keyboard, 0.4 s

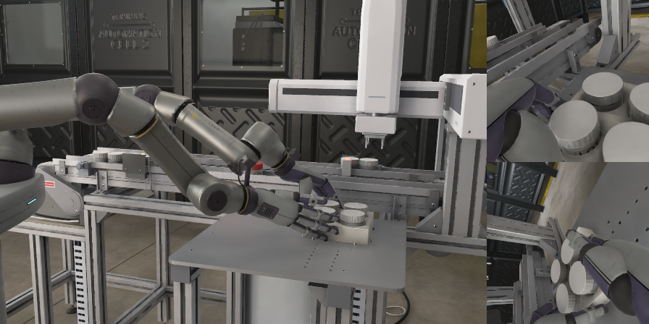R 135 274 1116, 47 -11 87, 77 54 -35, 35, tips 61 115 82, 33 159 106, 6 173 107, -23 163 102. L 200 355 1185, 25 93 -25, -79 5 -61, 98, tips 15 7 137, 29 -116 137, 6 -99 138, -16 -102 134. Camera 378, 0 18 98, 100 -1 0

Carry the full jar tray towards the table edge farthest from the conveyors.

R> d2 r2 w23 x11 thumb 1 0 0 L> a5 s10 x17 thumb 1 -3 1 index -1 5 2 middle 0 8 -1 ring 0 3 0
